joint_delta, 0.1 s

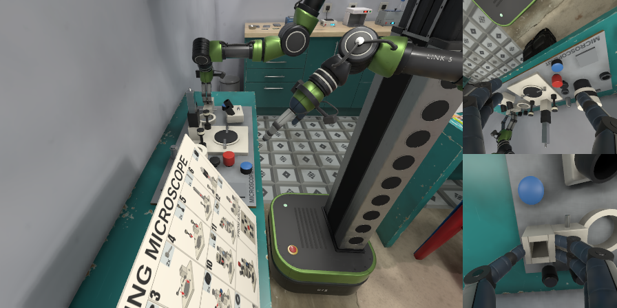R joints -2 17 73 -40 -90 -89, 569 -271 846, 0 1 -100, -2 100 1, 37, tips 0 -28 145, 12 26 146, -12 26 146. L joints -25 -48 141 -37 -60 -84, 294 166 963, 38 -32 -87, 64 77 0, 109, tips 0 64 146, 12 -63 147, -12 -62 147. Torso joints 714. Base. Camera 394 696 1279, 6 -78 -62, -100 -6 -2

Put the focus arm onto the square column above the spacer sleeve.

R502494550506475458485t500531486i500477492m500476492 L499499500499500502499t500499500i500500500m500500500 B500500500
